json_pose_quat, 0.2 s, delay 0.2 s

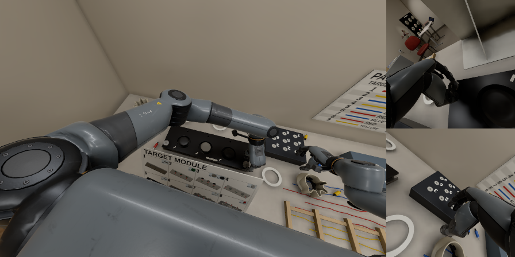R 451 -399 106, 0 1 -100, 100 2 0, 52, tips 17 12 124, 27 81 124, 6 81 125, -13 40 67. L 382 -177 59, 0 -1 -100, 89 45 -1, 15, tips 17 -24 123, 25 -68 125, 6 -44 66, -13 -42 59. Base. Head 17 57. Camera 117 20 687, 52 16 -84, 29 -96 0
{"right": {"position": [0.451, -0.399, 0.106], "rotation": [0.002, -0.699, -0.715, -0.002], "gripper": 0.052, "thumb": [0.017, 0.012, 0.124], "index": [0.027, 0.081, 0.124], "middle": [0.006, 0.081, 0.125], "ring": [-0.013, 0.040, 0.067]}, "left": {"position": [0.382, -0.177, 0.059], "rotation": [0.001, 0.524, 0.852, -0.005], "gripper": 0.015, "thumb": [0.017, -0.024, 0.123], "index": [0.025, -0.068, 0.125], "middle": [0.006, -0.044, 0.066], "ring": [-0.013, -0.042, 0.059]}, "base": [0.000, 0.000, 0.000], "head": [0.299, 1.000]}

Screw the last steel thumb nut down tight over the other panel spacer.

{"right": {"thumb": [0.017, 0.013, 0.124], "ring": [-0.013, 0.040, 0.068]}, "left": {"position": [0.380, -0.176, 0.059], "rotation": [0.000, 0.680, 0.733, -0.003], "gripper": 0.000, "thumb": [0.018, -0.041, 0.119], "index": [0.024, -0.050, 0.120], "middle": [0.006, -0.045, 0.066], "ring": [-0.013, -0.041, 0.059]}}
